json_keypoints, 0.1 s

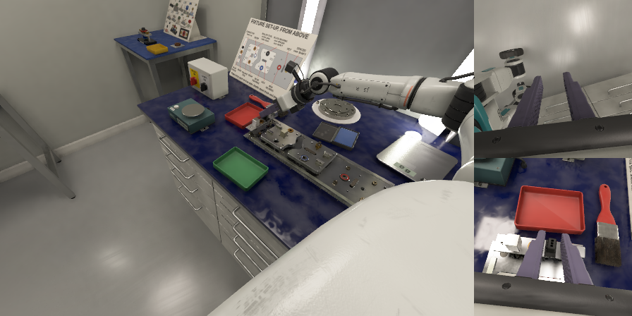R 611 -507 68, 70 10 -71, 14 -99 0, 26. L 351 238 179, 0 0 -100, 100 -3 0, 35. Base. Head -34 46. Camera 137 -46 486, 57 -39 -72, -57 -82 0
{"right": {"points": [527.2, -519.1, 153.3, 607.6, -484.0, 68.1, 614.1, -530.0, 67.9]}, "left": {"points": [350.5, 238.5, 299.2, 378.5, 237.5, 179.3, 323.4, 238.9, 179.1]}, "base": [0.0, 0.0, 0.000], "head": [-0.601, 0.800]}

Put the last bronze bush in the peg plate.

{"right": {"points": [526.4, -518.6, 159.2, 605.9, -477.5, 74.2, 614.1, -535.4, 73.9]}, "left": {"points": [350.4, 238.6, 299.0, 378.4, 237.6, 179.1, 323.3, 239.0, 178.9]}}
